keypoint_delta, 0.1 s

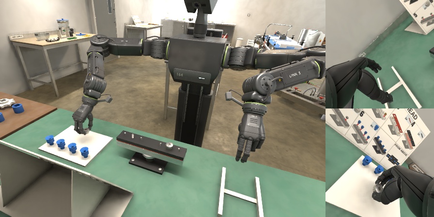R -310 477 612, 0 100 0, -48 0 -88, 19, tips 13 24 104, 20 55 105, 5 56 105, -8 35 48, -18 35 43. L 255 368 403, 0 100 0, 32 0 95, 66, tips 12 0 105, 20 -78 106, 5 -79 105, -8 -34 55, -18 -33 50. Base. Camera 537, 2 50 87, 100 -5 0

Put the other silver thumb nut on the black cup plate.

R554472482491500488507500512t501518494i499492498m500491497r500501499l500500500 L500500500499500495502500504t500500500i500500500m500499500r500500500l500499499 B500500500
